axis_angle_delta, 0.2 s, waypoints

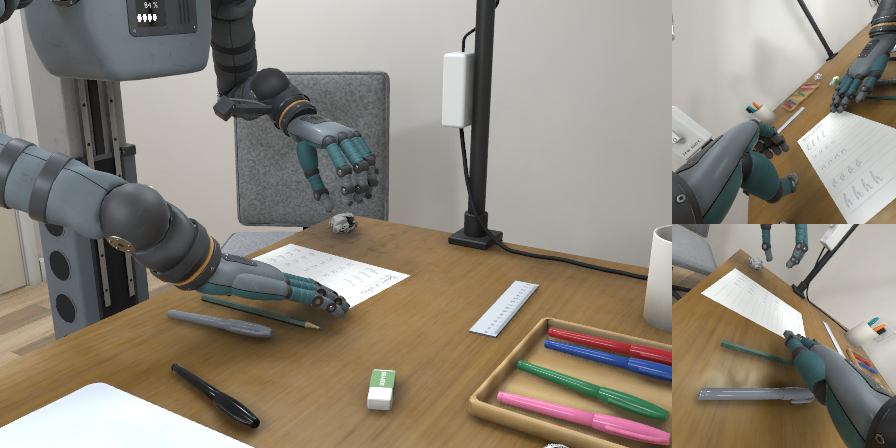R 394 -164 716, 4 12 -99, 34 93 13, 30, tips 55 104 74, 27 144 97, 4 153 102, -17 144 97, -40 123 85. L 329 94 815, 38 -10 -92, -89 24 -39, 36, tips 15 -24 123, 21 -74 125, 4 -77 125, -12 -78 122, -27 -81 109. Camera 869 -703 1085, -54 79 -30, 83 56 -2

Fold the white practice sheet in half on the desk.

right position: -1.6 0.2 -0.2; rotation: -0.10 0.02 -0.99 2.0; gripper: 2.9; thumb: 0.1 0.0 0.0; index: 0.0 0.2 -0.3; middle: 0.1 -0.3 0.3; little: 0.0 0.0 0.0
left position: -1.9 -1.3 -0.5; rotation: -0.29 -0.92 -0.28 6.4; gripper: 4.6; thumb: 0.0 0.8 0.1; index: 0.0 -0.3 0.1; middle: 0.0 -0.1 0.0; ring: 0.0 0.0 0.0; little: 0.0 0.0 0.0
